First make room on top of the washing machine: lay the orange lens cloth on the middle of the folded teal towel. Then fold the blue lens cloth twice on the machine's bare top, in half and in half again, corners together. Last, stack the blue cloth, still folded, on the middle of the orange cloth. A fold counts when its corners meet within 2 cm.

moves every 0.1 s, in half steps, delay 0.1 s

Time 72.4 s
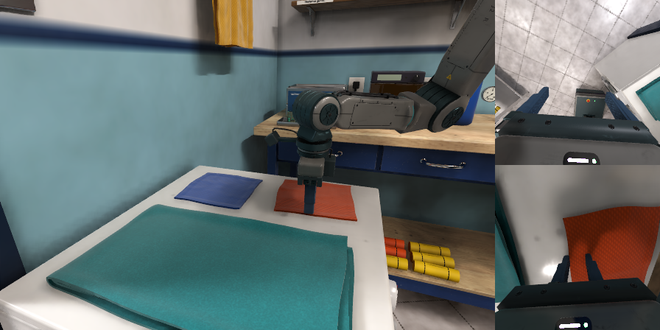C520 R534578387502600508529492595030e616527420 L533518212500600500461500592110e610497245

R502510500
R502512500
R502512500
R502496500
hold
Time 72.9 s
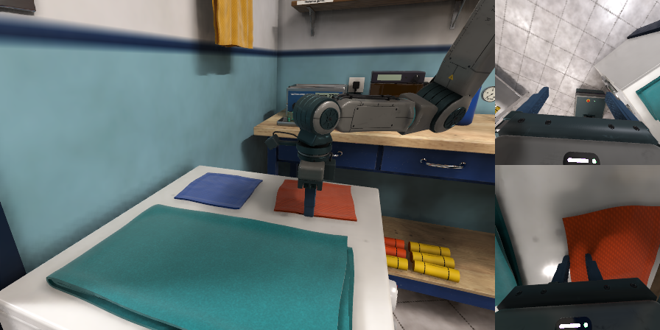C520 R534579387502600508529492595030e616528419 L533518212500600500461500592110e610497245

hold
hold
hold
hold
R502500502
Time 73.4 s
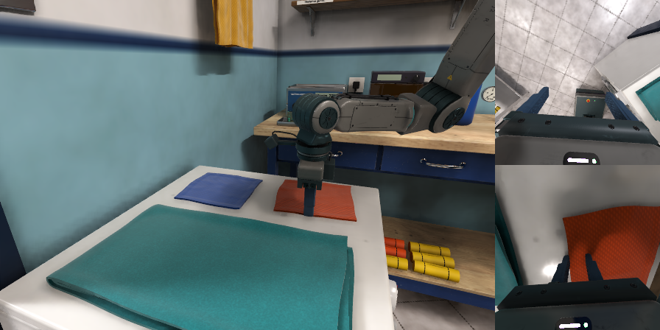C520 R534579387502600508529492595030e616528419 L533518212500600500461500592110e610497245

R502502500500500500470
hold
hold
hold
hold
hold
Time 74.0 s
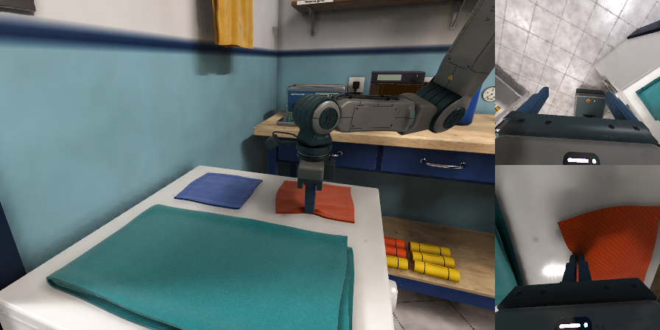C520 R534579387502600508529492595004e616528419 L533518212500600500461500592110e610497245

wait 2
R502496502489500504500
R502490502475500507500
R501484504463500511500
R501480504458500512500
R501478504454500513500
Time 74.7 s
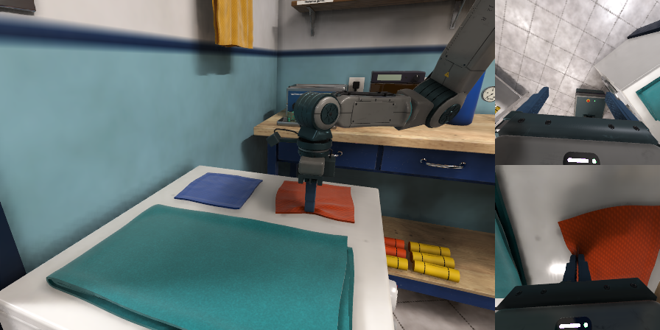C520 R534578387499600497529503596004e617525427 L533518212500600500461500592110e610497245

R500476502454500513500
R500474502454500513500
R500474502454500513500
R504476511452500514500
R508478521452500514500
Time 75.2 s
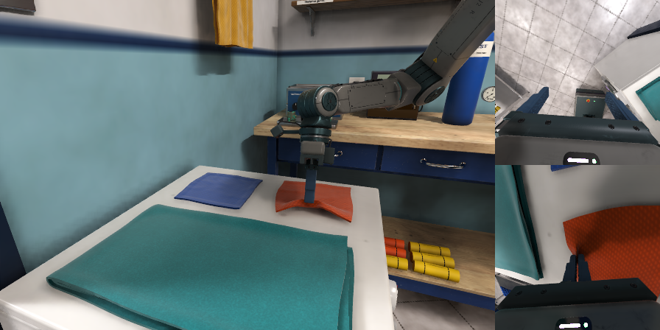C520 R534574388490593465527537589004e621514448 L533518212500600500461500592110e610497245

R512478530454500515500
R513478534454500515500
R513478534454500515500
R508476531458502512500
R496458509468502504500
